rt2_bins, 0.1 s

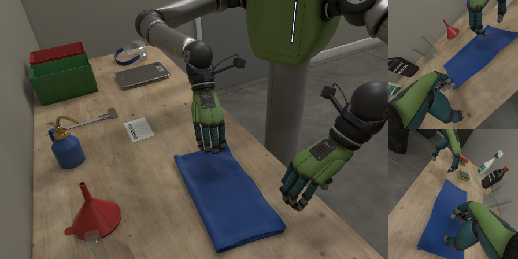R 528 91 988, -4 -6 -100, 60 80 -7, 45, tips 15 19 124, 21 78 125, 4 80 125, -13 78 122, -27 80 110. L 533 353 983, -6 4 -100, -85 52 8, 64, tips 15 -9 125, 21 -86 125, 4 -90 125, -12 -88 122, -28 -90 109. Camera 987 522 1476, -55 -61 -58, -70 71 -9

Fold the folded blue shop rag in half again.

0 129 126 128 128 126 129 156 129 137 127 128 124 128 127 125 128 128 128 128 128 128 128 127 123 128 127 128 118 89 128 126 128 128 129 128 128 127 128 128 130 128 128 128 128
